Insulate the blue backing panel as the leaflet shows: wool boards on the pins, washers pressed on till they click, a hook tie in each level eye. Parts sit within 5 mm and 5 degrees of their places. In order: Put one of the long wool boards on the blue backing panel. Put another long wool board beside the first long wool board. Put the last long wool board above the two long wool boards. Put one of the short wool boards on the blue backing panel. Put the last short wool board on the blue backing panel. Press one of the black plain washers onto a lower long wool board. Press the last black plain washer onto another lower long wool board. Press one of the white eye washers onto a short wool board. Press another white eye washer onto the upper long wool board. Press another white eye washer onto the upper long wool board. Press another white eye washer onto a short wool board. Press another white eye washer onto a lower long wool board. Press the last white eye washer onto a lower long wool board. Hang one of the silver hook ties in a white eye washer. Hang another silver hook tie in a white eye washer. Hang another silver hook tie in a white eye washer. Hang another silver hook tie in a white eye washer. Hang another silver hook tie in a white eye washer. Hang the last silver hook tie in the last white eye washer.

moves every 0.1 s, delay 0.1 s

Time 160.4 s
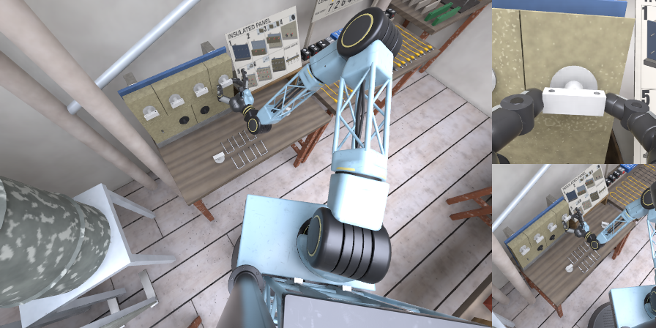C565 R478683442447501585585499553053t500460675i530595677m500537678r470594676e578586377

R498500503
hold
hold
R498500503
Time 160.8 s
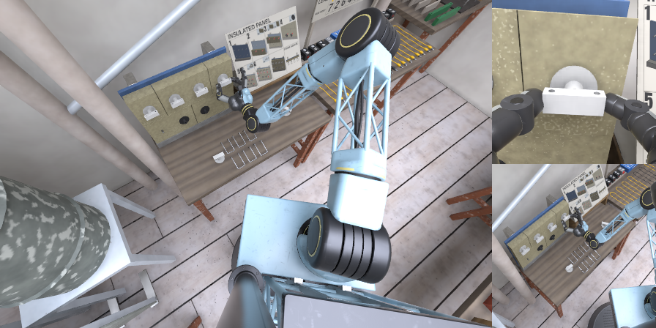C565 R477683443447501585585499553053t500460675i530595677m500537678r470594676e577586378

R496500506
R495500508
R495499507
R495499507
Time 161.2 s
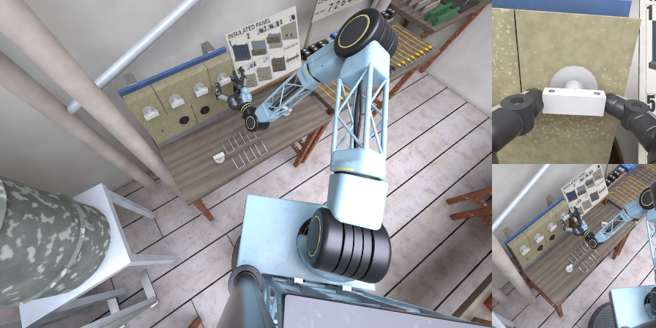C565 R476683445447501585585499553053t500460675i530595677m500537678r470594676e577587378

R494499510
R494499510
hold
hold
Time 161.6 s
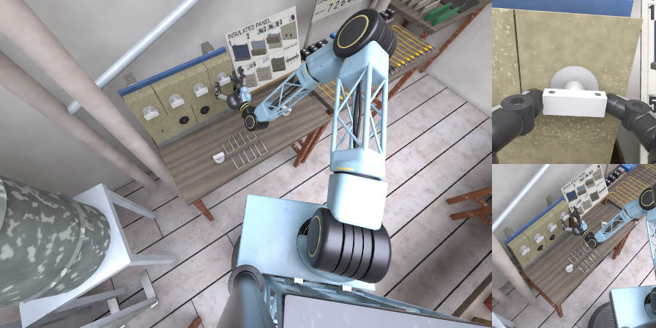C565 R475683446446501584584499554053t500461675i530595677m500537677r470594676e576587378

R498499505t500511498m500482496
R500499502t500499500m500499500
R501499500m500500501
R502499498m500501500
R502500496t500500499
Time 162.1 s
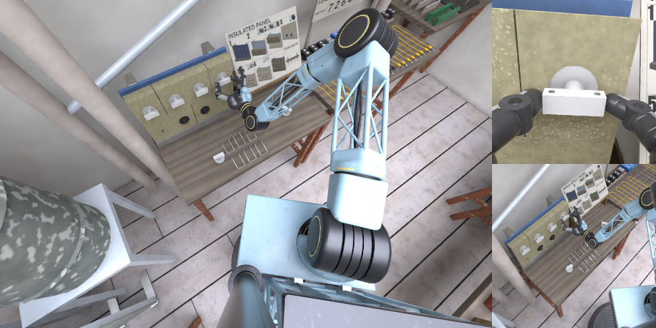C565 R476683445447501584584499553057t500459675i530595677m500539678r470594676e577587378

R503500496t500499500
Rt500496500i500502499m500504500r500502499
Rt500493501i500516492m500507500r500515492
R500500499t500493501i500520488m500506501r500520489
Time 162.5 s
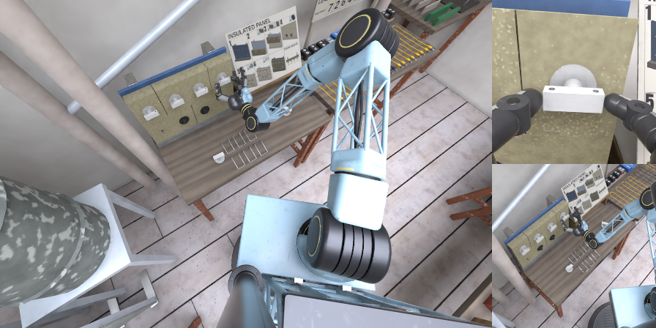C565 R477683444447501585585499553061t500456675i530595676m500541678r470595676e577587378

Rt500496500i500521487m500503500r500517490
Rt500499500i500515488r500514490
R504499495t500505500i500512490m500496500r500513490
R510499485t500508500m500493500
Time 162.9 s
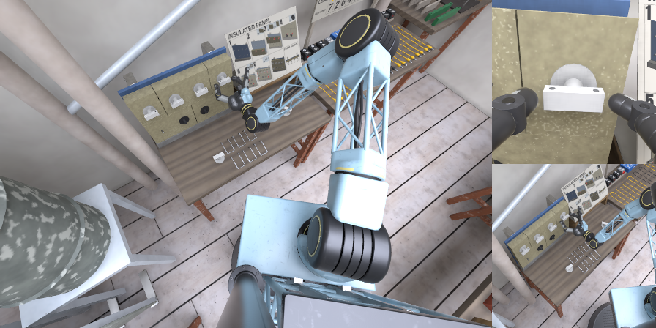C565 R477683444447501585585499553070t500452676i530619662m500545678r470616663e577587378

R518501479499500498500t500511500m500490500
R524504479497500496500t500512500m500489500e510484492
R529507485493500493500t500512500m500488500e510475488
R532510491490500489500t500502500m500497500
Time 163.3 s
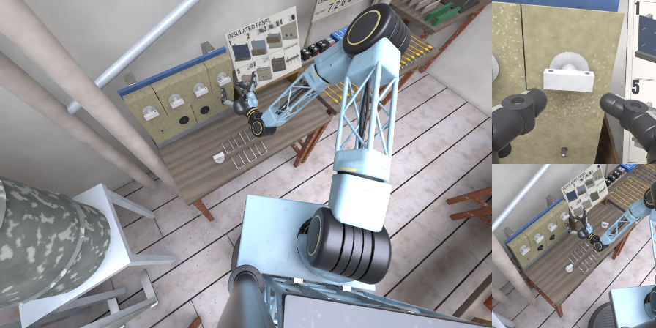C565 R484684436447506585585497553049t500463676i530624657m500535678r470624657e581583376

R535512498488499486500t500509498i500496503m500487497r500496503
R537514502487499485500t500502500i500501500m500498500r500501500
R536515505486498485500t500501500m500499500
R536515506486498485500t500508498i500498502m500489497r500499501
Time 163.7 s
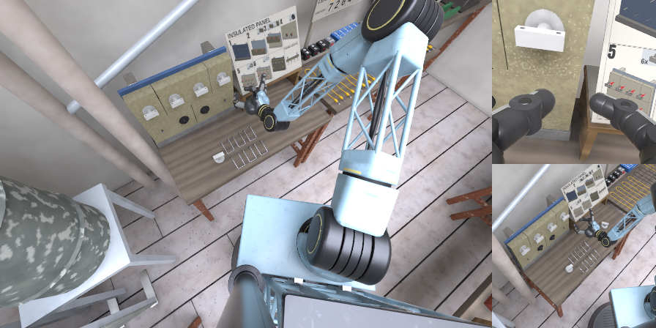C565 R498690435449528581583491555034t500469675i530624658m500526677r470623658e585569369

R535515508486498485500t500500501i500500499m500500501r500501499
R534516510486498485500t500502500i500499500m500498500
R533516512485497485500t500499501i500502498m500506502
R534516512485497485500
